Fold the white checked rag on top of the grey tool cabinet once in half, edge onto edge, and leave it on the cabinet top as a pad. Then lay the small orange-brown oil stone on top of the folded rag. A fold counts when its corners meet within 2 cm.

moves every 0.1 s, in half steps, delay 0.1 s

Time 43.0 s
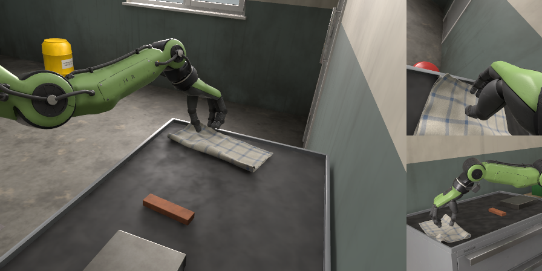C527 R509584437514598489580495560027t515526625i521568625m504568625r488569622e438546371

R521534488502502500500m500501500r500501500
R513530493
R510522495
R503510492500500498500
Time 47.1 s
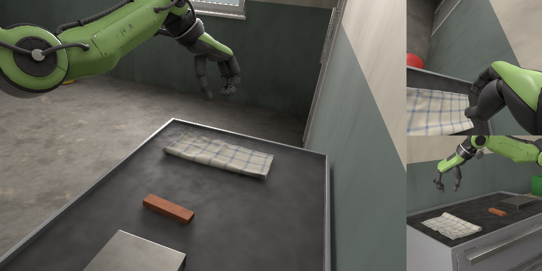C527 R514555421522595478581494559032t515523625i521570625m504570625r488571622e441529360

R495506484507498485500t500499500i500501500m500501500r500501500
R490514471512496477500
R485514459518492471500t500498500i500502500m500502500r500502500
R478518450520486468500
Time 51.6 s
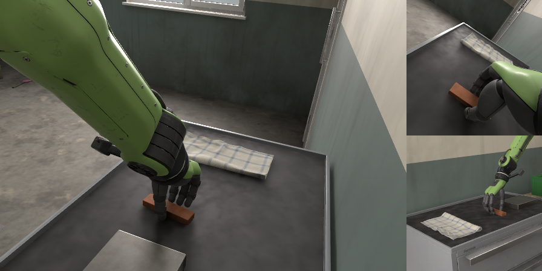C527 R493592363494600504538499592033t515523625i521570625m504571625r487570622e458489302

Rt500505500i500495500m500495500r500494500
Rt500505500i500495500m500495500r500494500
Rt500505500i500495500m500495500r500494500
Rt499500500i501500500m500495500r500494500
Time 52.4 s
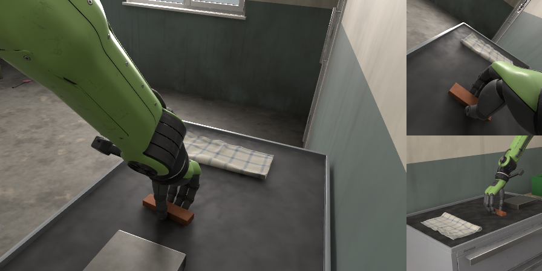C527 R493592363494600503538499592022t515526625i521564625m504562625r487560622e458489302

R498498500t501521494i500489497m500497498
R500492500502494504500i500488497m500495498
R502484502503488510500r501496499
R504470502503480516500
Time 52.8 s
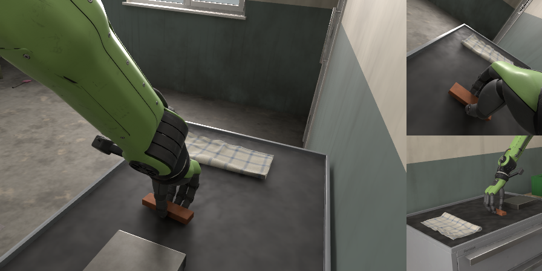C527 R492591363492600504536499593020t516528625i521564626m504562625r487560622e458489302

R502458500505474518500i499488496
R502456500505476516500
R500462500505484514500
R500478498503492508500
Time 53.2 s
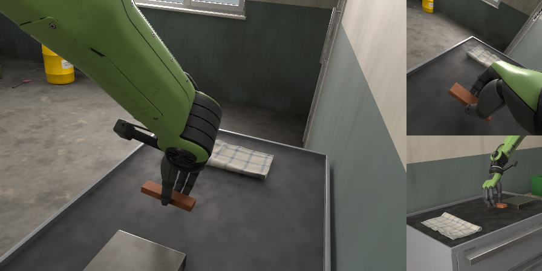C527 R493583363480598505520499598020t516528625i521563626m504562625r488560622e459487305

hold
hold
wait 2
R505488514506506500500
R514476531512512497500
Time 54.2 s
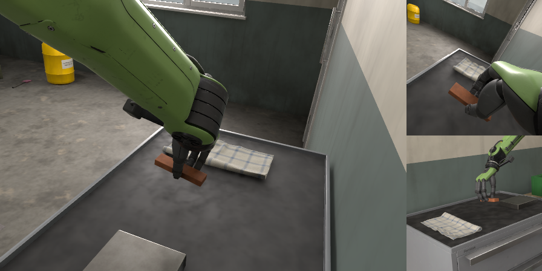C527 R498575374484596522533485593020t516528625i521563626m504562625r488560622e458487303

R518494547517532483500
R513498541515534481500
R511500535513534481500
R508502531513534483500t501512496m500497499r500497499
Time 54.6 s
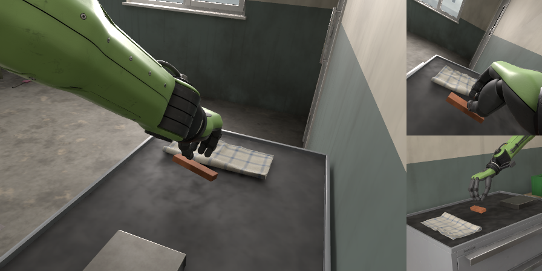C527 R502574384503594534550469581000t516542621i520554623m504559624r488557622e456494298

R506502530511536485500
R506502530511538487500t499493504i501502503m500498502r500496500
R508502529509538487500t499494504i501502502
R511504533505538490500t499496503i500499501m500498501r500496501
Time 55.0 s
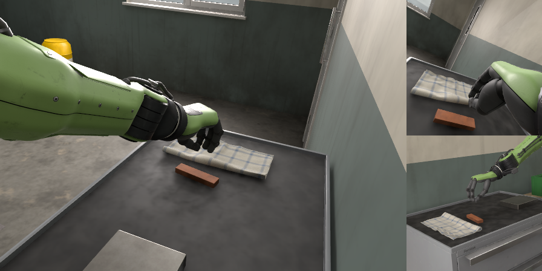C527 R505574390521590538565458563000t515541623i521556625m504557625r488554621e451509295

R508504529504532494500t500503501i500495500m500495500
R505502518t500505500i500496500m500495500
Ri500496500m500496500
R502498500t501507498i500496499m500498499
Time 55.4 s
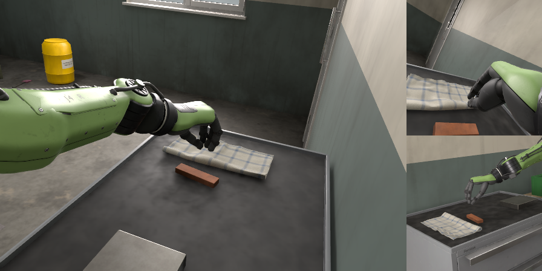C527 R507574394531588535574454550000t515541625i521553626m504552625r488551622e446525299

Rt501512495i499493497m500498498
R500496494500496500500t501506497i499498498m500502499r499504500
R499490490500488502500t500489501i500513501m500510501r499516501
R497480484500478504500t500473501i500520501m500521501r500525500
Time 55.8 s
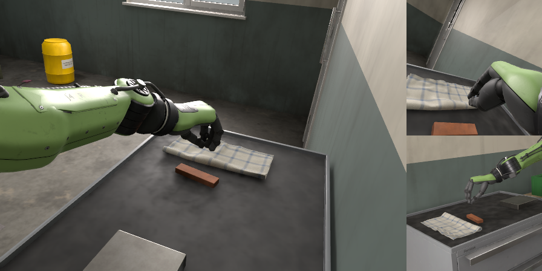C527 R507574394530588536573454551000t515544623i521553625m504552624r487553622e446524298

R497472482496472506500t500471501i500522500m500524501r500525499
R499468484493468511500i500517499m500519500
R499468492489468513500i500510499
R500470498485470515500m500504500
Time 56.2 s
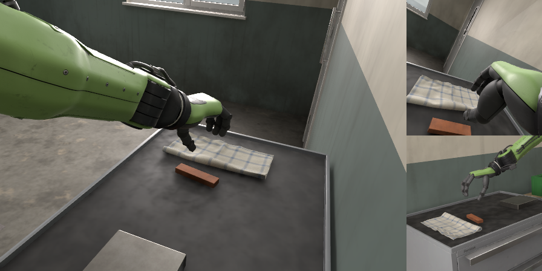C527 R506568390518591538563460566047t515515625i521577625m504578625r487580621e453505296

R502472502481474516500
R504472504479476516500
R504474506477476518500
R505474508477478518500
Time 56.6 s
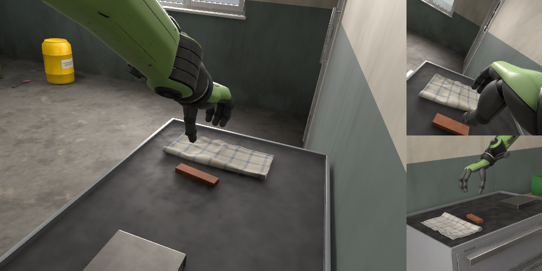C527 R506563390501596528552476582051t515514624i521580625m504580625r487581621e459483306

R503476510475480516500
R501478510479484514500
R499482508483488511500
R498490504489494507500
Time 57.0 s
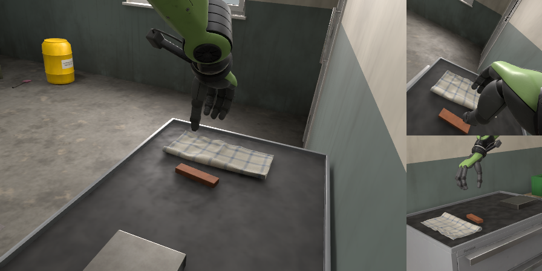C527 R506558392487599511542495590051t515514624i521580625m504580625r487581621e461471322

hold
hold
hold
hold
R500500500
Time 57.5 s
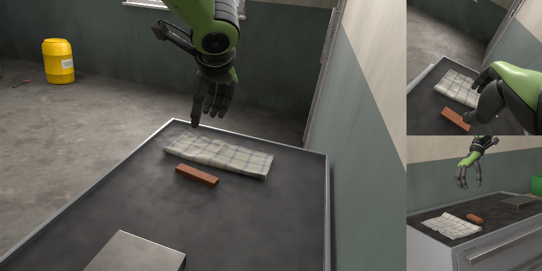C527 R506557392485599508541499591051t515514624i521580625m504580625r487581621e460469326

R500508500e500510500
R500524500e500524500
R500540500e500540500
R500552500e500546500
R500558502e500548500
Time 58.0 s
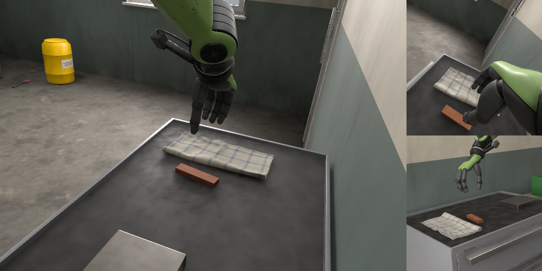C527 R506562392485599508541499591051t515514624i521580625m504580625r487581621e460474326

R500556502e500548500
R500550502e500546500
R502546502e500546500
R502548502e500546500
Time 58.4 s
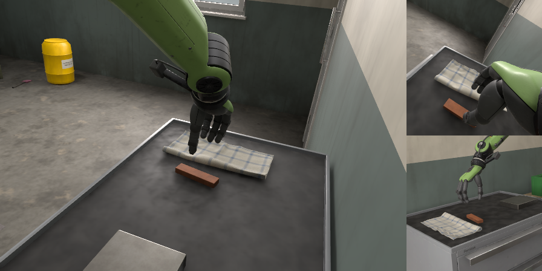C527 R505573392486599507541499591051t515514624i521580625m504580625r487581621e461484326

R502550502e500546500
R500546502e500546500
R502534502e500544498
R502518502e500526498
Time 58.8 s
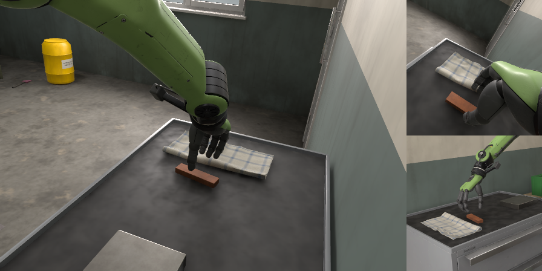C527 R506583392486599507541499591051t515514624i521580625m504580625r487581621e461494326

R500504500
hold
hold
hold
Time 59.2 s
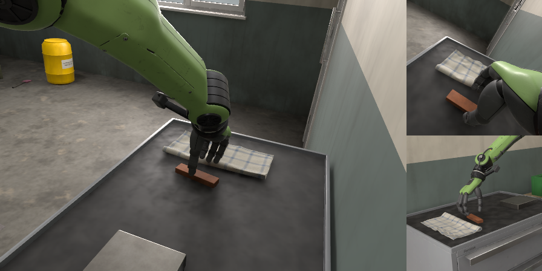C527 R506585392485599508541499591051t515514624i521580625m504580625r487581621e460497326

R498508500500502498500t500503500i500498500m500498500r501498500
R498516500498504496500i500499500m500499500r501495500
R496524500498508494500t501509499i500496500m500498499r500495500
R496530500495510492500t500501500i500499500m500499500
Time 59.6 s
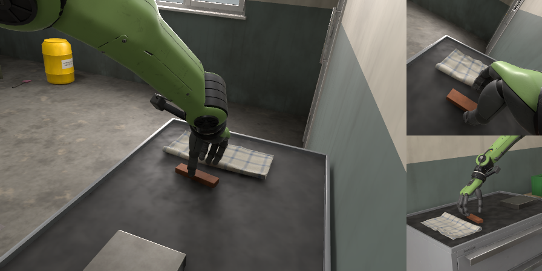C527 R506587392487599507542499591048t515516624i521579625m504579625r488579621e461497326

R496528500495510492500t501507499i500496500m500497500
R496520500498508494500t500499500
R498510500t500504500i500497500m500499500
Rt500497500i500499500m500499500
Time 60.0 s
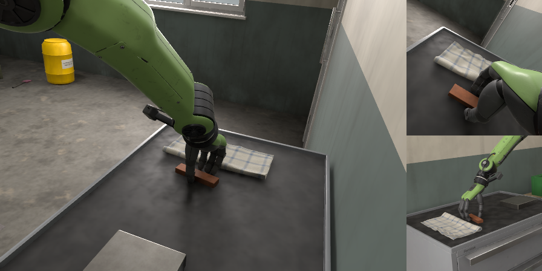C527 R505592392492599506548499588040t515521624i521576625m504576625r487576621e461498327

R498504498498500500500
Rt500497500
Rm500498501
Rt500503501i500496500m500496501r500496500
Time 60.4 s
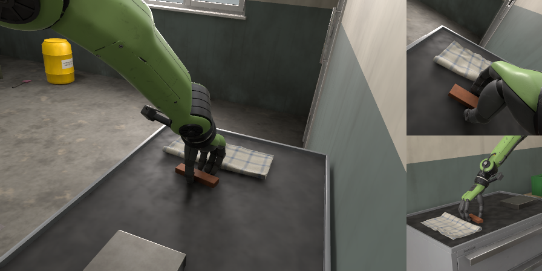C527 R505592392493600506548499587041t515519624i521575625m504576625r487576621e461497328

R498502498500498502500t500504500
R498502498t500504500i500495500m500495500r500495500
R500502498t500505500i500496500m500495500r500495500
R500500498500498502500i500496500m500495500
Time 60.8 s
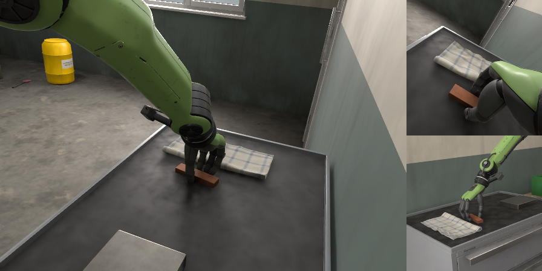C527 R505592392493600506548498588036t515522624i521571625m504574625r487572621e461498327

R500492500500494504500t500503500i500496500m500495500r500496500
R500478502502490506500t500504500i500496500m500495500r500496500
R504462504505488508500t500504500i500496500m500495500r500496500
R502452504505486510500t500504500i500495500m500495500r500496500
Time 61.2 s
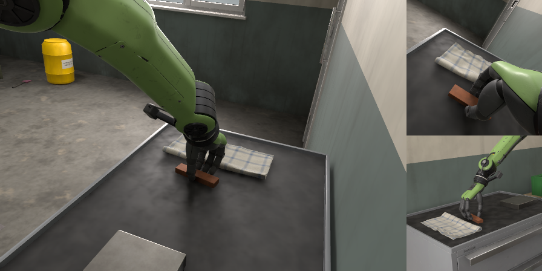C527 R505590392490599506545499590025t515526624i521566625m504567625r487566621e461498327

R500456502503488510500t499504500i500495500m500495500r500496500
R500466502502490506500t499504500i500495500m500495500r500496500
R500482502t500504500i500495500m500495500r500496500
Rt500504500i500495500m500495500r500495500
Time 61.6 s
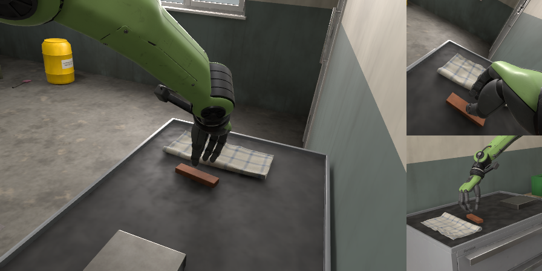C527 R506582393484598508537499593014t515531624i521560625m504561625r487561621e460496326

Rt500504500i500495500m500495500r500495500
Rt500504500i500495500m500495500r500495500
Rt500505500i500495500m500495500r500495500
Rt500497500i500504500m500506500r500506500
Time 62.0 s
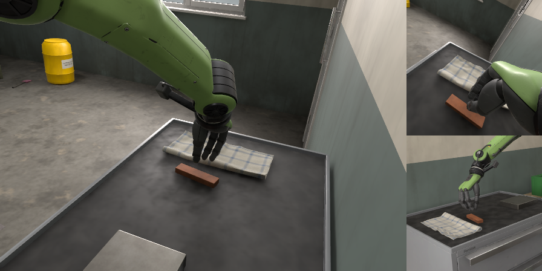C527 R506581393483598508536498593004t515536624i521554626m504555626r487555621e460496326

Rt500487500i500516500m500514500r500516500
Rt500480500i500521500m500519500r500521500
Ri500519500m500516500
Rm500510500r500509500
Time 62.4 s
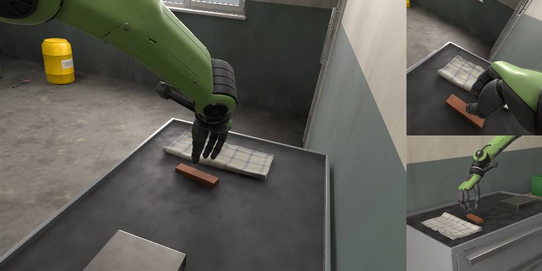C527 R506581393483598508536498593017t515530625i521562626m504563625r487564622e460496326

hold
hold
hold
R500502498
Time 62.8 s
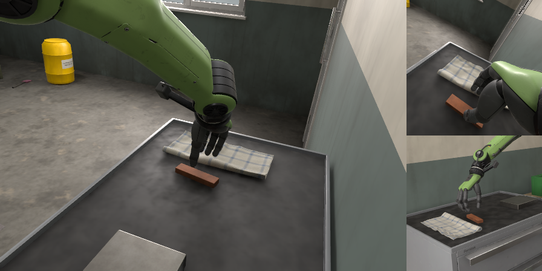C527 R506581393483598508536498593043t515518624i521576626m504576626r487577622e460496326

R498514498498504498500
R496528496498508494500
R496542496495512492500
R496548496495516490500
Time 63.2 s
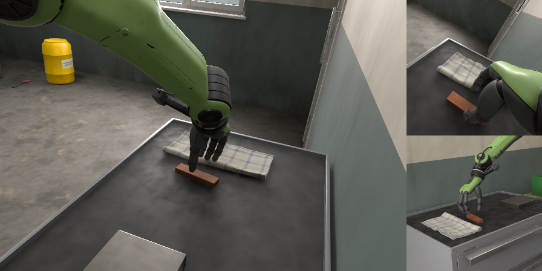C527 R505585392486599507539499592043t515518624i521576626m504576626r487577622e460496326

R496540498495514492500
R498522500498510494500
R500510500
hold
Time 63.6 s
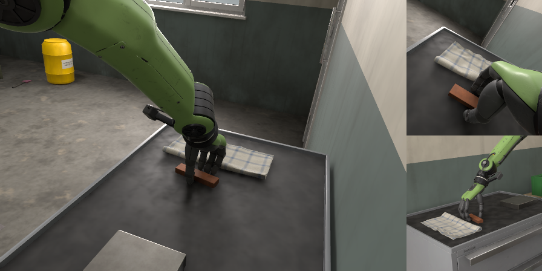C527 R505592392492599506547499588043t515518624i521576626m504576625r487577622e461498327

hold
R500502500500500500500t500506500i500495500m500496500r500496500
Ri500494500m500495500r500495500
Rt500506500i500494500r500495500
Rt500505500i500494500m500495500r500495500
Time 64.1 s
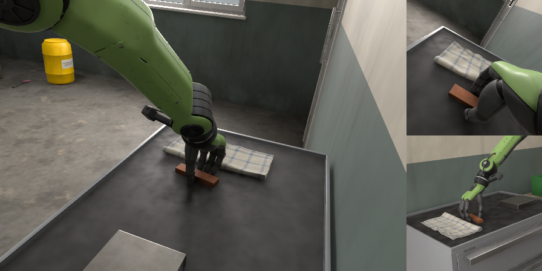C527 R505592392492600506548498588036t515522624i521572626m504574625r487574622e461498327

Rt500504500i500494500m500495500r500495500
Rt500504500i500494500r500495500
Rt500504500i500494500m500495500r500495500
Rt500505500r500495500
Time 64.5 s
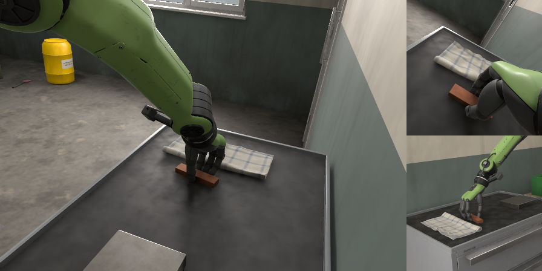C527 R505592392492600506548499588026t515526625i521565626m504569625r487568622e461498327

Rt500500499i500499499m500496500r500495500
Rt500500499m500496500r500495500
Rm500496500r501500500
Rm500496500
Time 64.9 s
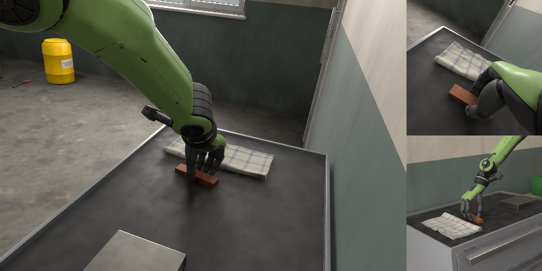C527 R505592392492600506548499588023t515526624i521564625m504564625r487562622e461498327

Rt500501500m500496500r500502500
Rt500506499i500497500m500499500r500499500
Rt501513497i500494498m500498499r500498499
Rt501519495i500491497m500497498r500497499
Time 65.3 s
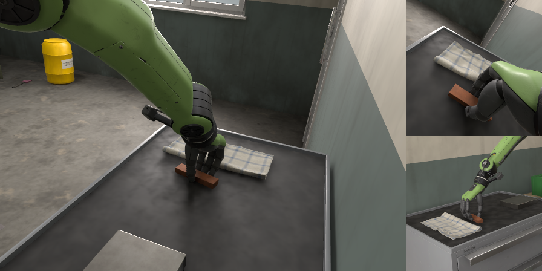C527 R505592392492600506548499588022t515525624i521564625m504562625r488563622e461498327

R498500500t501517495
R500490500500496504500i499491497m500495498
R500478502502490506500
R504462504505486508500
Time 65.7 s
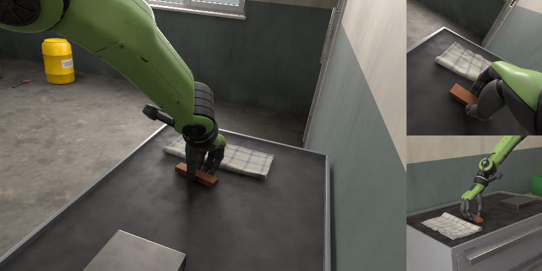C527 R505591392490599506546499589020t516528624i521563625m504563625r487562621e461498327

R502452504505486510500
R502454504505488510500
R500468502502490506500
R500482502
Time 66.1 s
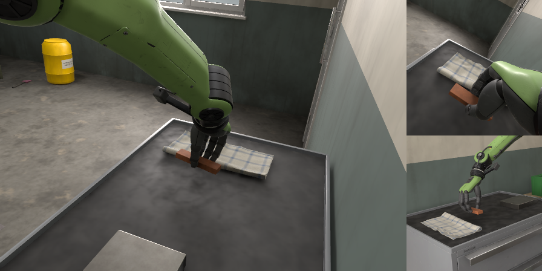C527 R506583392484598508538499592020t516528624i520564625m504563625r487562621e460496326

hold
R500498500
hold
R500498502
R505488512498504500500
R510474527498508498500
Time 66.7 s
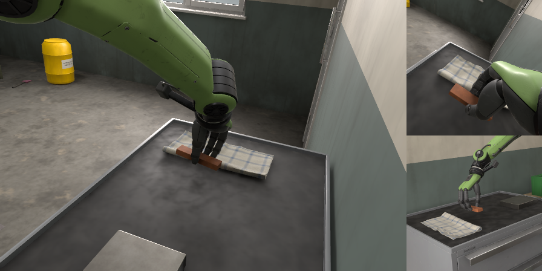C527 R506581393483598508536499593020t516528624i520564625m504563625r487562621e460496327

R518460545496514498500
R525450558494520498500t500516496
R527446566496522496500
R529450568496522494500
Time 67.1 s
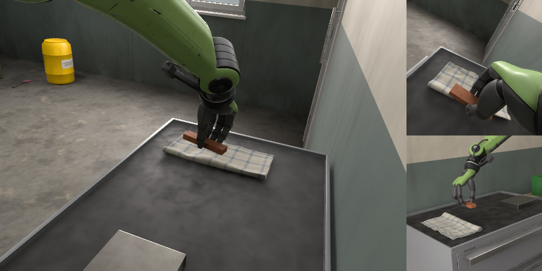C527 R509573401485599506545501590020t516528624i520564625m504563625r487562621e459491335

R530454570497524492500
R530458570499524492500
R523468560499518492500
R515478543500514494500
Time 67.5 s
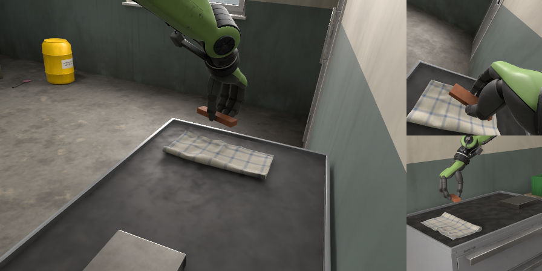C527 R515565413489599506557501582020t515528624i520563625m504563625r487562621e455488350

R508490521
hold
R500498500
R500498500502500498500
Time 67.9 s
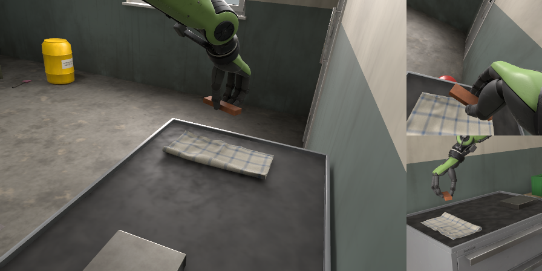C527 R518561421493600507564500577020t515528624i520563625m504563625r487562621e453488356

hold
R498500500500500500500
hold
Rt499516495
R500500500
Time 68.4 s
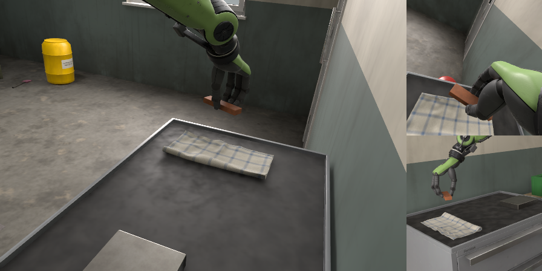C527 R518561421493600507564499577020t515528624i520563625m504563625r487562621e453488356

R500508500e500508500
R500522500e500524500
R500538500e500540500
R500552500e500548500
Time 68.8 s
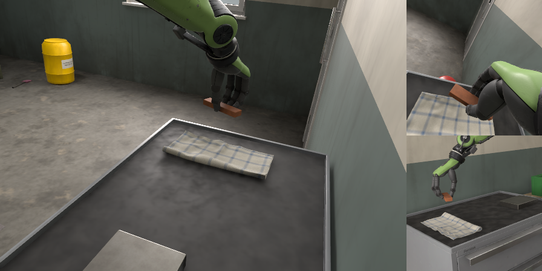C527 R518563421493600507564499577020t515528624i520563625m504563625r487562621e453490356

R500560500e500550502
R500556500e500550502
R500548502e500548502
R500542502e500546500
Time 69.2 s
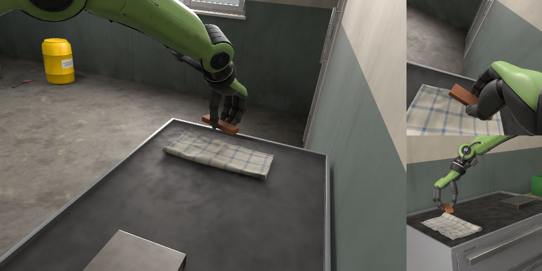C527 R518573421494600507564499577020t515528624i520563625m504563625r487562621e453501356

R500546500e500546500
R500542500e500546500
R500532500e500540498
hold
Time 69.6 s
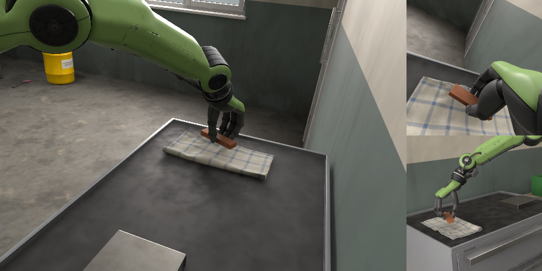C527 R518584421493600507564499577020t515528624i520563625m504563625r487562621e453511356

hold
R498498500
hold
hold
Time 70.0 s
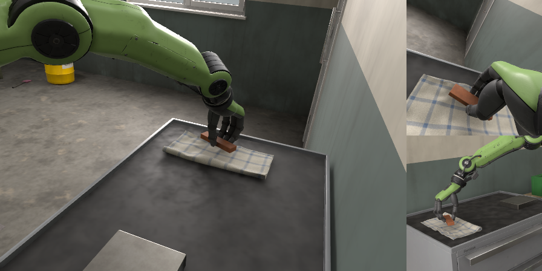C527 R518586421493600507564499577020t515528624i520563625m504563625r487562621e453513356

R500506500500502500500
R500510500
R500518500500504500500
R500522500500506500500
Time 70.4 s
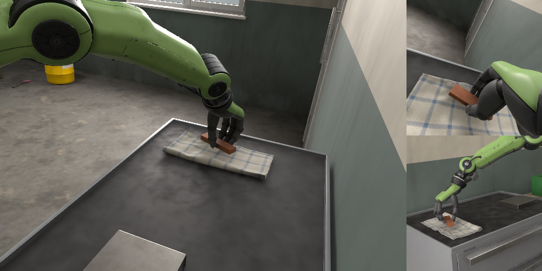C527 R518587421493600507565499576020t515528624i520563625m504563625r487562621e453513356

R500520500500506500500
R502514500500504500500
R500506500
hold
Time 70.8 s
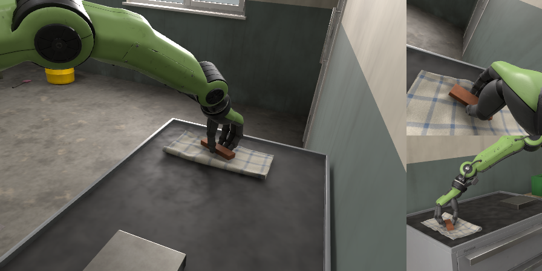C527 R518591421493600507567499574020t515528624i520563625m504563625r487562621e453515357

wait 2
Rt500512497i500493498m500496499
R500500500t500504499i500498499m500499499r500499500
Rt500499500i500501500m500501500r500501500
Rt500498500i500502500m500502500r500502500
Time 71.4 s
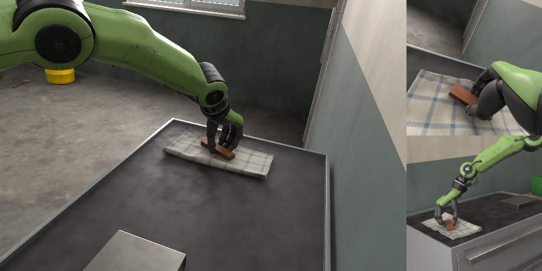C527 R518591421494600507568499574021t515527624i521564625m504563625r487562621e453515357

Rt500497500i500503500m500503500r500504500
Rt500496500i500504500m500504500r500505500
Rt500494500i500507500m500509500r500510500
Ri500506500r500509500
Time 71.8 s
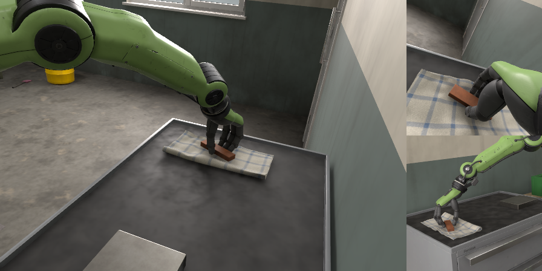C527 R518591421494600507568499574027t515524624i521567625m504566625r487566621e453515357

Ri500505500
hold
R500496500i500502500m500501500r500501500
R500484500500496500500r500501500
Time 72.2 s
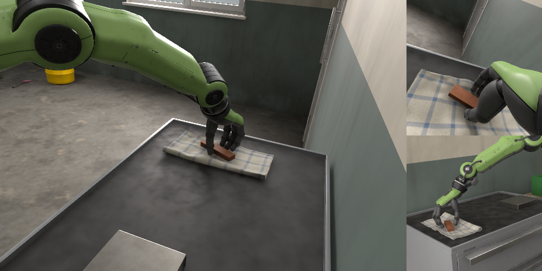C527 R518591421494600507568499574039t515520624i521574625m504574625r487574621e453515357

R498466500500492500500t500498500i500502500m500502500r500502500
R496444498500486502500
R489432493500482504500t500496500i500504500m500504500r500504500
R481434487502476504500
